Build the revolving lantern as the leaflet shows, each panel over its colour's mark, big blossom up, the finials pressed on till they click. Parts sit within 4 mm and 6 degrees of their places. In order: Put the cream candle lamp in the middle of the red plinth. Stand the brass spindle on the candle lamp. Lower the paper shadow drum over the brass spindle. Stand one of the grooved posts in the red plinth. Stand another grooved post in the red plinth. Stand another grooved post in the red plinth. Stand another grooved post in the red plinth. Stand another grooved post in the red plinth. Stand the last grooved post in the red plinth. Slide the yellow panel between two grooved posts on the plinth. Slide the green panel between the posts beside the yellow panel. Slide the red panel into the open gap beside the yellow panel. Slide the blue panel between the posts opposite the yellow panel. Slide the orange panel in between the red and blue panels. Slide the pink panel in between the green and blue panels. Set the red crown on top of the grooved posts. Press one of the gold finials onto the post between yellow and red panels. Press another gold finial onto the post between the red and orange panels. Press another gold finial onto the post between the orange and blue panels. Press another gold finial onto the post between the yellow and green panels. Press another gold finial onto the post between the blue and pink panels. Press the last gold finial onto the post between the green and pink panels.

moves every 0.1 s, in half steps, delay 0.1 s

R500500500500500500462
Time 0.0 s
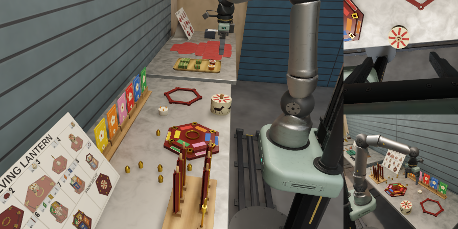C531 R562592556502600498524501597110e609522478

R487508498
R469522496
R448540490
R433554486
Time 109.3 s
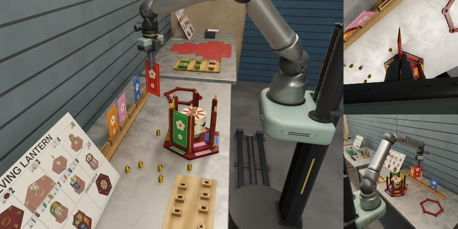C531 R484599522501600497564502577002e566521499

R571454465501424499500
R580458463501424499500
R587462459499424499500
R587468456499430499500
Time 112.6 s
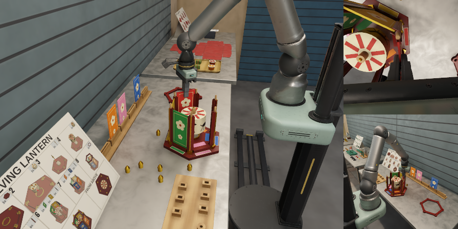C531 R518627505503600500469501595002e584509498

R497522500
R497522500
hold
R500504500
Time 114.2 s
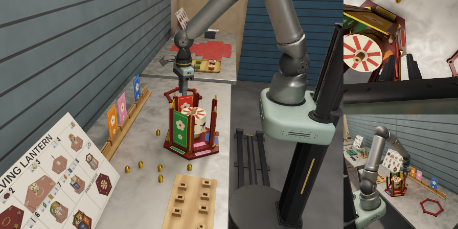C531 R514624508503600500465501594022e584509500

R423486578500464500500
R415492585500458500500
R414494587500456500500
R414496584500454500500e436552542
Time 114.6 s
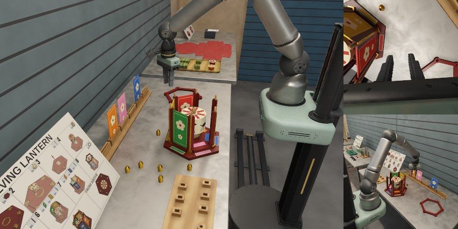C531 R496620525504600500440502580028e574514507

R413498582500454500500
R411502586500454500500
R411508589500454500500
R414512589499456501500
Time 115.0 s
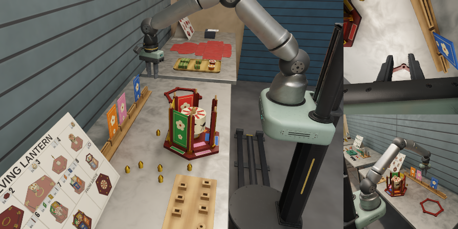C531 R477620544505600501416503555028e559528518

R420516584500460503500
R426520573500468503500
R438522557500476500500
R454520542500484500500
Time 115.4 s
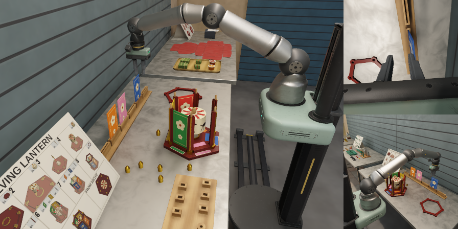C531 R460624561504600502405503530028e546550532

R472514526500492503500
hold
R496500498
R497500497
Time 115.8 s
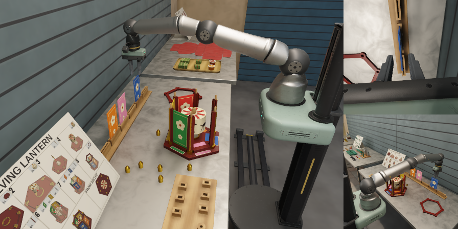C531 R455626566503600502403503524028e541568537

hold
hold
R503522500500498500500
R506546500
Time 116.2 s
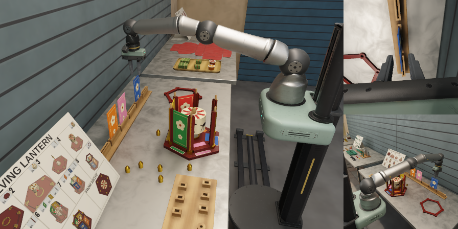C531 R455626566503600502403502524028e541568537

R503550500
R500538500
R500522500
hold
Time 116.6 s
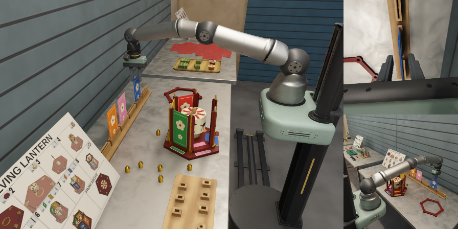C531 R456636566503600502403503523028e541568537

hold
hold
R500500500500500500472
hold
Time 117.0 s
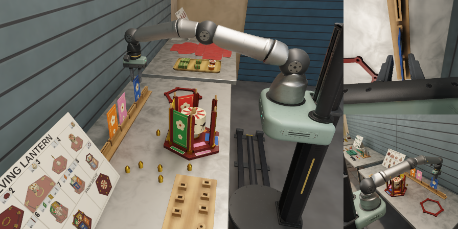C531 R456636566503600502403503523028e541568537

hold
hold
R500488500
R500468500
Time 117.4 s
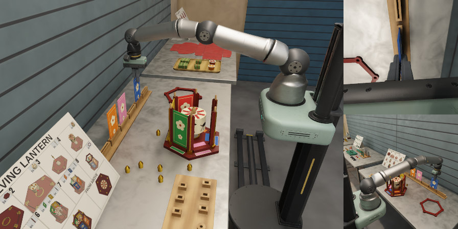C531 R456636566503600502403502523002e541568537

R500454500
R501450501
R501462501
R500482500
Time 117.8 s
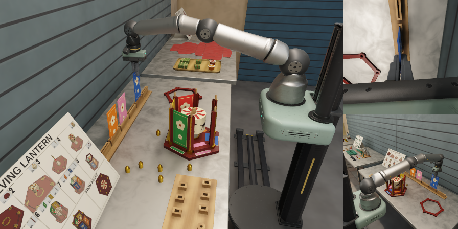C531 R456626566503600502403502523002e542566537

hold
hold
hold
R519490491
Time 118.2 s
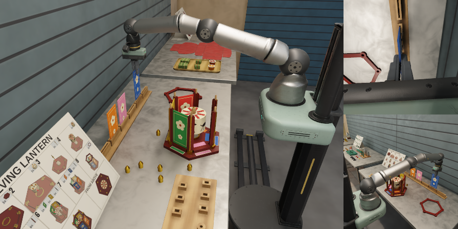C531 R456625566503600502403503523002e542566537

R542480478
R568466468
R584464464e563372462
R593456459501498499500e570382461
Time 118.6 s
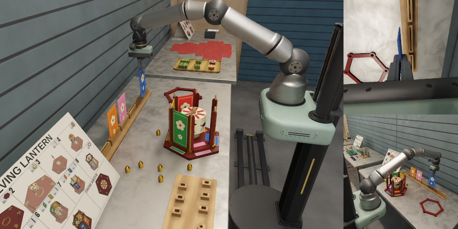C531 R466621561502600502403502523002e549547533

R596450454e577392463
R599448451e584402464
R602448448e589412465
R604450445499498499500e594422466
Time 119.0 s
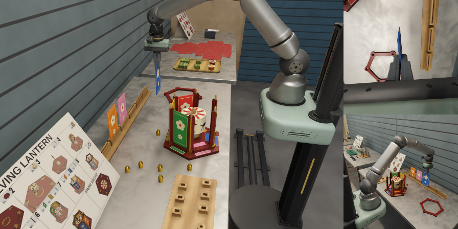C531 R487610551502600503403501522002e566522525

R604454448
R606456450
R607458451
R606456450499498499500
